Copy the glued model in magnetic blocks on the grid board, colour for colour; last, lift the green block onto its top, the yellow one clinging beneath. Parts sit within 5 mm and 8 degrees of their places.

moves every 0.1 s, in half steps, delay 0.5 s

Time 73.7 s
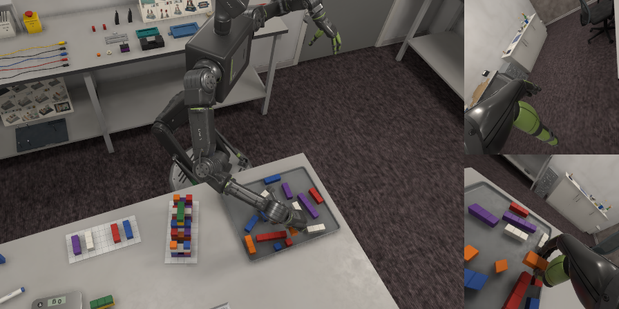C554 R577843416500600499597500525019t515530624i524564625m507564625r490541557l478541553e491796448 L618773604500600500409500542096t515512623i521394624m504394625r487393622l472396602e573769673

R381452494501534502500e406494553
R377452491501536502500
R374452491501536502500
R374452491501534502500
R374452491501534502500
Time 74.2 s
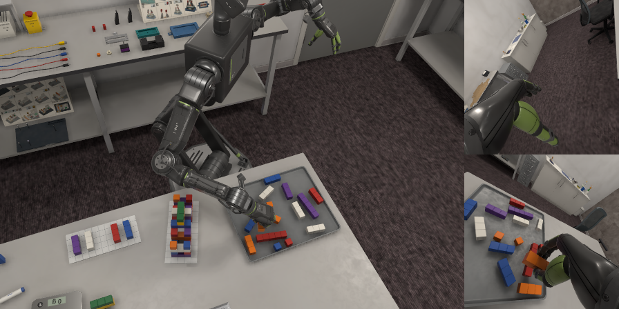C554 R545831414501600499600499499019t515530624i524564625m507564625r490543556l478541551e455789449 L618773604500600500409500542096t515512623i521394624m504394625r487393622l472396602e573769673

R374456491501536502500
R374462491501536502500
R372476490501536502500
R367490490501536502500
R365500491501536502500
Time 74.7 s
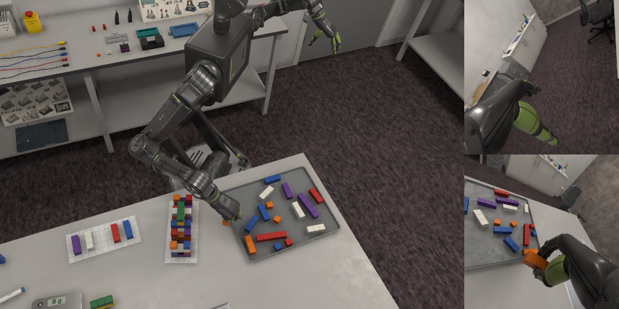C554 R513818413501600499595499468019t515530624i524564625m507564625r490543556l478541551e434790466 L618773604500600500409500541096t515512623i521394624m504394625r487393622l472396602e573769673

R365504491501534502500
R371518493501534502500
R378536493500534500500t504529488
R385558493500536500500
R393572493501534502500
